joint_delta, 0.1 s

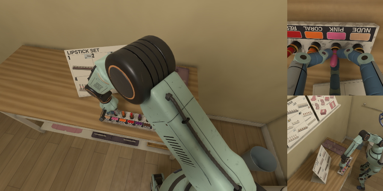R joints -43 46 92 -16 41 10, 398 353 64, 5 -11 -99, 70 71 -5, 9, tips 0 -13 146, 10 6 145, -10 5 146. Torso joints 305. Base. Head -3 56. Camera 41 207 746, 56 -3 -83, -5 -100 0

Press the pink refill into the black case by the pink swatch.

R500506498499497501491t500516491i486488490m515488489 B500500500
